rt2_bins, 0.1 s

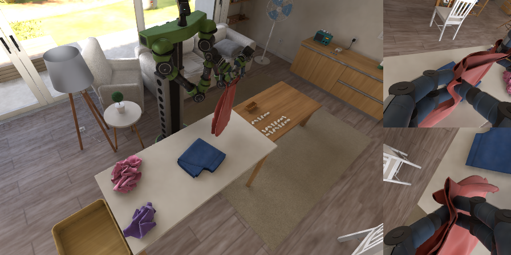R 455 -3 1299, 53 -16 -83, -78 -46 -41, 0, tips 0 -2 144, 12 15 145, -12 14 146. L 452 143 1291, 53 -66 -53, -61 -73 30, 0, tips 0 16 143, 12 -1 145, -12 1 145. Base. Camera 1020 -1048 2140, -42 51 -75, 73 68 5

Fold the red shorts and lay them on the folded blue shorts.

0 128 128 128 128 128 128 255 128 128 128 128 128 128 128 128 128 128 128 128 128 128 128 255 128 128 128 128 128 128 128 128 128 128 128 128
